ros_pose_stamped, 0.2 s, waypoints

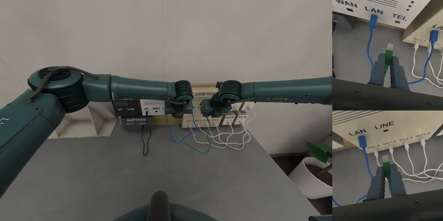R 538 -227 990, 53 0 -85, -1 -100 0, 12. L 538 -72 990, 51 0 -86, 0 -100 0, 12. Base. Camera 116 -5 1334, 80 -4 -60, -5 -100 0
right_pose: {position: {x: 0.5375, y: -0.2266, z: 0.9900}, orientation: {x: 0.962, y: -0.003, z: 0.273, w: 0.000}}
right_gripper: {position: 0.0115}
left_pose: {position: {x: 0.5383, y: -0.0718, z: 0.9901}, orientation: {x: 0.964, y: 0.001, z: 0.266, w: 0.001}}
left_gripper: {position: 0.0115}
base: {forward: 0.0000, left: 0.0000, turn_left: 0.000}

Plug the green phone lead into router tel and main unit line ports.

right_pose: {position: {x: 0.5381, y: -0.2258, z: 0.9902}, orientation: {x: 0.962, y: -0.008, z: 0.274, w: 0.003}}
right_gripper: {position: 0.0000}
left_pose: {position: {x: 0.5373, y: -0.0703, z: 0.9902}, orientation: {x: 0.964, y: 0.009, z: 0.267, w: 0.001}}
left_gripper: {position: 0.0000}
base: {forward: 0.0000, left: -0.0094, turn_left: 0.000}
